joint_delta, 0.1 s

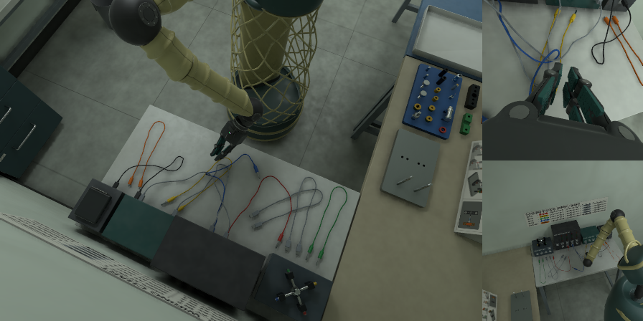R joints 112 51 20 122 43 78 156, 581 -505 76, 26 -66 -71, -93 -36 0, 14. Torso joints 829. Base. Camera 983 -580 1175, -30 13 -95, 34 94 2

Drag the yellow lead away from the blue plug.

R493499502490500495501500 B500500500
